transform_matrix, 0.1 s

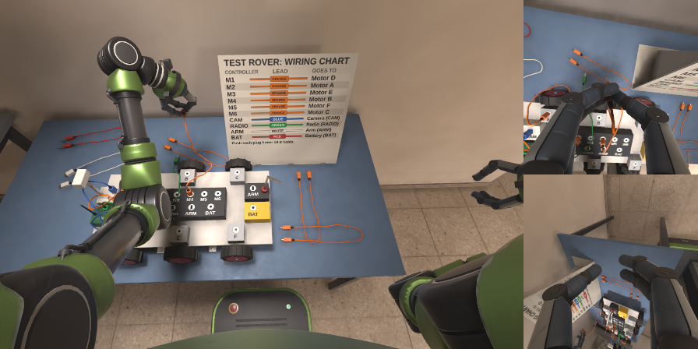R 375 -558 1086, 41 19 -89, -91 -4 -42, 24, tips 0 -22 145, 12 20 147, -12 20 146. L 673 226 1070, 24 -3 -97, 3 -100 4, 0, tips 0 8 144, 12 2 142, -12 -14 147. Base. Head -1 60. Camera 100 -3 1647, 50 -1 -87, -3 -100 0
right matrix: 0.120 -0.905 0.408 0.375 -0.981 -0.045 0.188 -0.558 -0.152 -0.423 -0.893 1.086; gripper: 0.024; thumb: 0.000 -0.022 0.145; index: 0.012 0.020 0.147; middle: -0.012 0.020 0.146
left matrix: 0.971 0.034 0.238 0.673 0.043 -0.999 -0.031 0.226 0.236 0.041 -0.971 1.070; gripper: 0.000; thumb: 0.000 0.008 0.144; index: 0.012 0.002 0.142; middle: -0.012 -0.014 0.147
base: 0.000 0.000 0.000
head: -0.026 1.047

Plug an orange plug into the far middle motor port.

right matrix: 0.120 -0.905 0.408 0.375 -0.981 -0.045 0.187 -0.557 -0.151 -0.423 -0.893 1.086; thumb: 0.000 -0.021 0.145
left matrix: 0.973 0.229 -0.017 0.640 0.222 -0.957 -0.186 0.231 -0.059 0.177 -0.982 1.052; gripper: 0.001; thumb: 0.000 -0.011 0.133; index: 0.012 0.011 0.137; middle: -0.012 0.014 0.133
